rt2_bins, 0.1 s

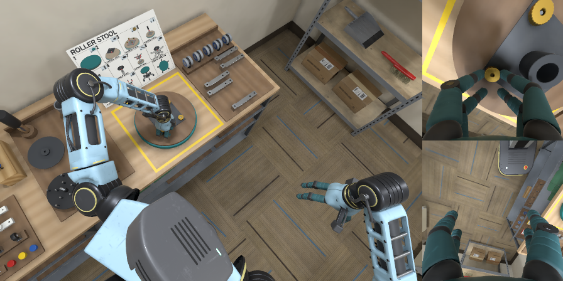R 377 -304 1188, 0 0 -100, 0 100 0, 112, tips 19 -66 131, 19 66 131, -19 66 131, -19 -66 131. L 425 309 849, 0 0 -100, 96 27 0, 22, tips 19 19 132, 19 -20 132, -19 -17 131, -19 16 131. Base. Camera 118 -10 1861, 34 11 -93, 51 -86 9

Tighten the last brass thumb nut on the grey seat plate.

0 128 128 128 128 128 128 0 128 128 128 128 128 128 128 128 128 128 128 128 126 128 128 128 127 82 241 128 125 127 128 133 126 128 132 126 128 124 126 128 128 128
